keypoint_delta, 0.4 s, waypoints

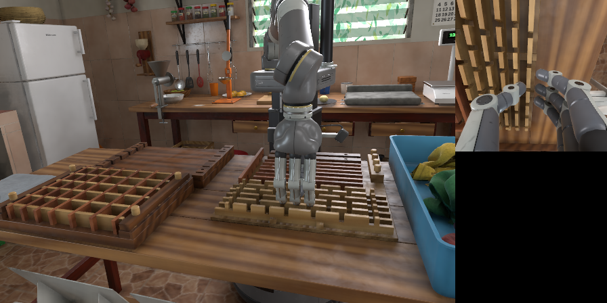R 140 327 684, 0 100 0, -32 0 -95, 16, tips 0 -22 176, 30 17 178, 0 17 178, -30 17 178. Base. Camera 418, -2 30 95, 100 6 0

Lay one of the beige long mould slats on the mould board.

R497514502499500496503500504t500502500i500501500m500501500r500501500 B500500500
